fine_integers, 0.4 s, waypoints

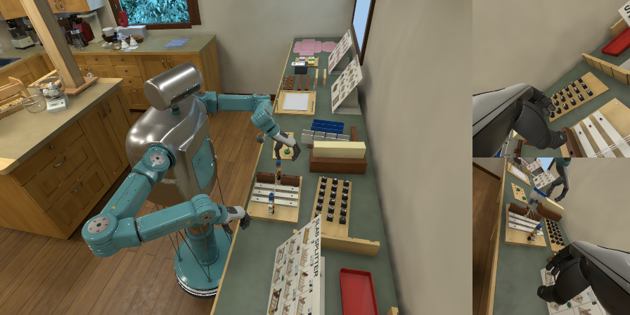R 358 -310 1074, 0 0 -100, 71 70 0, 33, tips 15 23 124, 22 70 125, 4 71 125. L 494 66 1113, 0 0 -100, -99 -12 0, 46, tips 15 -17 124, 21 -77 125, 4 -77 125. Base. Camera 581 -870 1893, -25 73 -63, 96 25 -9
35830,-30951,107426,12095,28972,69,3275,1487,2284,12432,2152,7040,12507,407,7079,12513,49420,6621,111294,23465,-20861,40,4558,1519,-1667,12439,2084,-7716,12508,424,-7734,12518,0,0,0

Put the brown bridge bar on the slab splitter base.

35802,-30935,107422,12093,28972,62,3251,1467,2304,12389,2162,6956,12560,388,7075,12467,49874,8057,111378,24098,-20169,-70,4602,1529,-1647,12440,2081,-7771,12504,427,-7720,12514,0,1,0
